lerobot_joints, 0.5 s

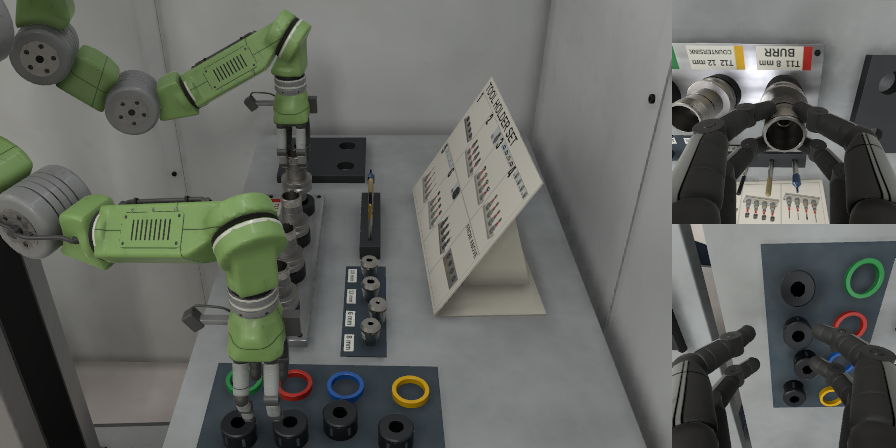R joints 25 -27 77 55 48 -132 -63, 429 -355 121, 0 0 -100, 6 100 0, 52, tips 18 -34 147, 18 34 147, -18 34 147, -18 -34 147. L joints 8 -18 55 79 113 156 10, 448 249 137, 0 0 -100, 8 100 0, 14, tips 19 15 145, 18 -15 145, -18 -15 145, -18 16 145. Torso joints 824. Base. Camera 532 -1003 812, 0 83 -55, 100 -1 -3
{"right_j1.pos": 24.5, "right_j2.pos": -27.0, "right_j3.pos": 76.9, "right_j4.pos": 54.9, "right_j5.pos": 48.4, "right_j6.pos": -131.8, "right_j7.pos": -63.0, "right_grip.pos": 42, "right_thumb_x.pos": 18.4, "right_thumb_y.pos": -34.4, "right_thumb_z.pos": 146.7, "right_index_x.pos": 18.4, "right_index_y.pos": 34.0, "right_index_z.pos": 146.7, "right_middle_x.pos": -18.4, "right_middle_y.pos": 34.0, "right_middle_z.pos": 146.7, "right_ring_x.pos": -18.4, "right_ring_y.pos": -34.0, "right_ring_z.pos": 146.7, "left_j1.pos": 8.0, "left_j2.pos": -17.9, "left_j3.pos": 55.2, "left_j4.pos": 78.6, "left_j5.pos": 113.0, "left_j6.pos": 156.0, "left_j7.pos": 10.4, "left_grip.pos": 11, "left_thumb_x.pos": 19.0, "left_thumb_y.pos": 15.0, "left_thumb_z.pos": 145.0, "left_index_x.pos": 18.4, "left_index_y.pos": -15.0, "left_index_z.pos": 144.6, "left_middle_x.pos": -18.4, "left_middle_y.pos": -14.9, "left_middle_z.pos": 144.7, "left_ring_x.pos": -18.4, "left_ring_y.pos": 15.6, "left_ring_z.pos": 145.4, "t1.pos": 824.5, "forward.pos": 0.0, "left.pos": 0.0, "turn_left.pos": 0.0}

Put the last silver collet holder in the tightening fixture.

{"right_j1.pos": 24.6, "right_j2.pos": -27.1, "right_j3.pos": 77.0, "right_j4.pos": 55.0, "right_j5.pos": 48.5, "right_j6.pos": -131.9, "right_j7.pos": -63.0, "right_grip.pos": 42, "right_thumb_x.pos": 18.4, "right_thumb_y.pos": -34.7, "right_thumb_z.pos": 146.4, "right_index_x.pos": 18.4, "right_index_y.pos": 34.4, "right_index_z.pos": 146.9, "right_middle_x.pos": -18.4, "right_middle_y.pos": 34.4, "right_middle_z.pos": 146.9, "right_ring_x.pos": -18.4, "right_ring_y.pos": -34.4, "right_ring_z.pos": 147.0, "left_j1.pos": 8.3, "left_j2.pos": -16.8, "left_j3.pos": 49.9, "left_j4.pos": 79.2, "left_j5.pos": 120.7, "left_j6.pos": 147.0, "left_j7.pos": 17.9, "left_grip.pos": 0, "left_thumb_x.pos": 17.8, "left_thumb_y.pos": -4.6, "left_thumb_z.pos": 135.2, "left_index_x.pos": 20.4, "left_index_y.pos": 12.0, "left_index_z.pos": 129.6, "left_middle_x.pos": -16.4, "left_middle_y.pos": 13.1, "left_middle_z.pos": 129.7, "left_ring_x.pos": -16.4, "left_ring_y.pos": -10.4, "left_ring_z.pos": 132.4, "t1.pos": 824.4, "forward.pos": 0.1, "left.pos": -0.1, "turn_left.pos": 0.0}
